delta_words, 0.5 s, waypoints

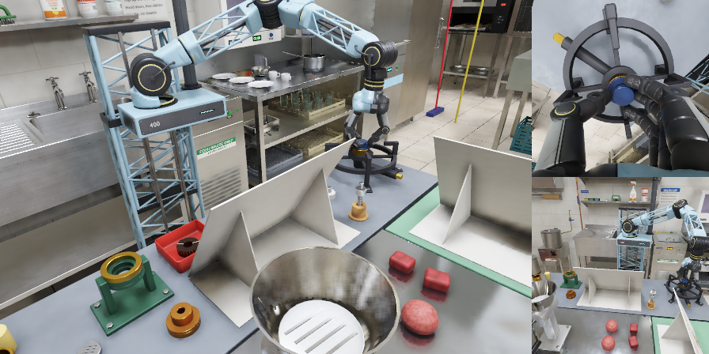R 312 465 1095, -8 100 1, -97 -8 23, 35, tips 0 -25 174, 30 15 175, 0 33 179, -30 16 175. Camera 587, -2 48 88, 100 5 0

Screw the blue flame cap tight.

R left 6 up 2 away 1 ccw 27 open 25t500482502i500520503m500506499r500518503
